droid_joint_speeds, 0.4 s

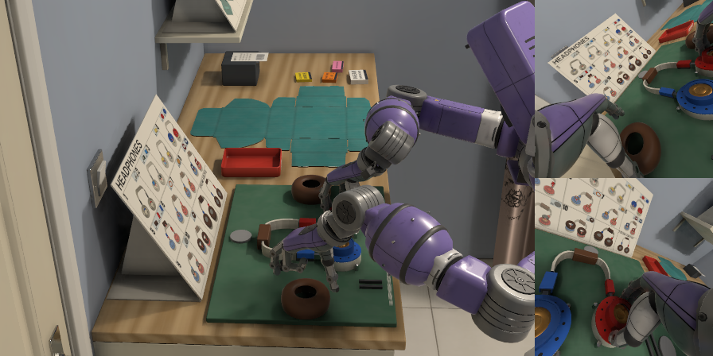R joints 127 24 -81 110 64 -115 111, 515 -60 56, 1 1 -100, 82 -57 0, 53, tips 17 12 124, 25 80 126, 7 80 125, -11 44 55. L joints 132 58 -85 99 88 -66 16, 584 215 80, 3 -1 -100, -89 45 -3, 96, tips 15 12 123, 23 -104 125, 7 -106 125, -10 -41 66. Torso joints 359. Base. Camera 537 1467 988, 8 -87 -48, -100 -8 -3

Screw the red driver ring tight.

[0.00, 0.00, 0.00, 0.00, 0.00, 0.00, 0.00, 0.32, -0.003, -0.008, 0.000, -0.003, 0.016, 0.000, 0.000, 0.015, 0.000, 0.003, -0.005, 0.019, 0.00, 0.00, 0.00, 0.00, 0.00, 0.00, 0.00, 0.00, 0.000, 0.000, 0.000, 0.000, 0.000, 0.000, 0.000, 0.000, 0.000, 0.000, 0.000, 0.000, 0.000, 0.000, 0.000, 0.000]
